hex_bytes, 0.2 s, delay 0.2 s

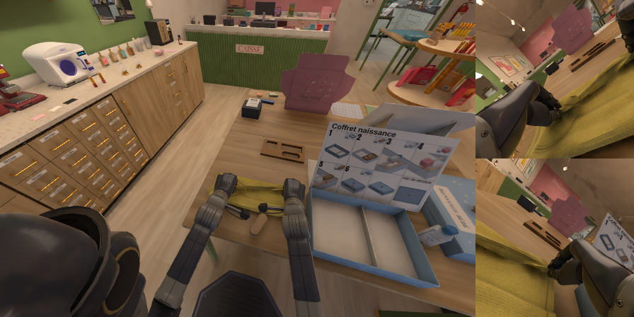R 207 592 363, 14 86 50, 22 -52 83, 0, tips 15 39 125, 21 50 126, 6 49 126, -13 48 122, -28 50 109. L -18 588 380, 13 87 48, -23 50 -84, 0, tips 15 -40 125, 22 -53 126, 3 -51 125, -13 -48 122, -28 -50 110. Base. Head 14 48. Camera 620, 0 74 67, 100 0 0

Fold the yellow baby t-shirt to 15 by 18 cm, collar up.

7FE7FB7E288280E80AA6B8007C07F58018597EB7FF82E7F58177FC7FF8047EC7FB7F780A7EA7948007FF9D18018448047F77BC7ED7FD7C87FD80B8207FA8077FE7FC800800800800800
